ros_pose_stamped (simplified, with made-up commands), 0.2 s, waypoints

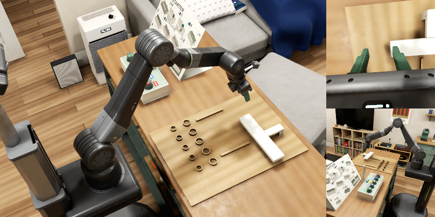R 736 38 156, 31 0 -95, 0 -100 0, 48. Base. Camera 7 -916 1432, 23 62 -75, 90 -43 -8
pose: {position: {x: 0.7362, y: 0.0383, z: 0.1555}, orientation: {x: -0.988, y: 0.001, z: -0.155, w: 0.001}}
gripper: {position: 0.0479}
base: {forward: 0.0000, left: 0.0000, turn_left: 0.000}

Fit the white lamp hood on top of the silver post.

pose: {position: {x: 0.7820, y: -0.0474, z: 0.1255}, orientation: {x: -0.991, y: 0.001, z: -0.136, w: 0.000}}
base: {forward: 0.0005, left: -0.0006, turn_left: 0.000}
